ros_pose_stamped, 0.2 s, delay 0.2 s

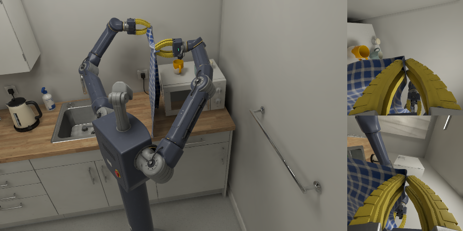R 421 285 1545, -83 56 -2, -4 -3 100, 0. L 603 608 1548, 85 -52 -12, 10 -8 99, 1. Camera -364 -940 2176, 46 64 -61, 79 -61 -5
right_pose: {position: {x: 0.4215, y: 0.2850, z: 1.5453}, orientation: {x: 0.351, y: -0.621, z: -0.626, w: 0.315}}
right_gripper: {position: 0.0004}
left_pose: {position: {x: 0.6026, y: 0.6081, z: 1.5479}, orientation: {x: 0.658, y: 0.360, z: 0.329, w: 0.574}}
left_gripper: {position: 0.0008}

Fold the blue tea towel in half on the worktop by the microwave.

right_pose: {position: {x: 0.4575, y: 0.2901, z: 1.5293}, orientation: {x: 0.305, y: -0.587, z: -0.670, w: 0.337}}
right_gripper: {position: 0.0003}
left_pose: {position: {x: 0.6260, y: 0.6198, z: 1.5322}, orientation: {x: 0.671, y: 0.391, z: 0.320, w: 0.543}}
left_gripper: {position: 0.0006}
